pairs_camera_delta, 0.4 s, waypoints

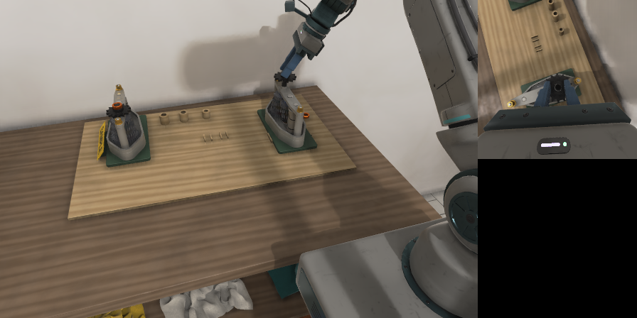R 130 -248 960, -49 66 57, 2 -64 76, 27. Base. Camera 613, -1 -77 -64

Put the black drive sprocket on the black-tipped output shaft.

position x=+0 y=+9 z=+8 grip=-27 | base forward=+0 left=+0 turn_left=+0.0
